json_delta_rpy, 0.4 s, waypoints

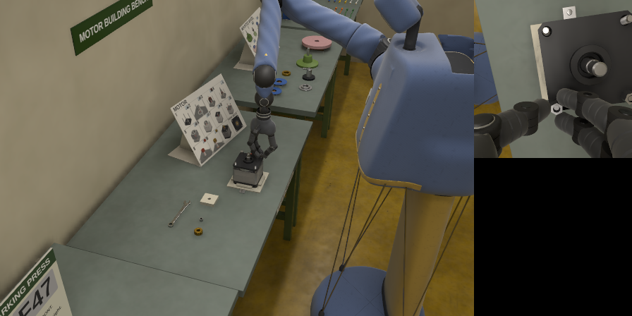R 555 -109 129, 0 0 -100, 93 -37 0, 5, tips 0 -14 177, 15 14 178, -15 13 178. Base. Camera 417 1676 1319, 11 -82 -56, -99 -14 0

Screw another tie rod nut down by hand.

{"arm": {"position": {"x": 2.5, "y": 1.2, "z": -0.1}, "rotation": {"roll": 0.2, "pitch": -0.2, "yaw": -35.9}, "grip": 0.00, "thumb": {"thumb_x": 0.0, "thumb_y": 4.7, "thumb_z": -1.1}, "index": {"index_x": 0.0, "index_y": -5.0, "index_z": 0.0}, "middle": {"middle_x": 0.0, "middle_y": -5.0, "middle_z": -1.2}}, "base": {"forward": -0.1, "left": -0.2, "turn_left": 0.0}}
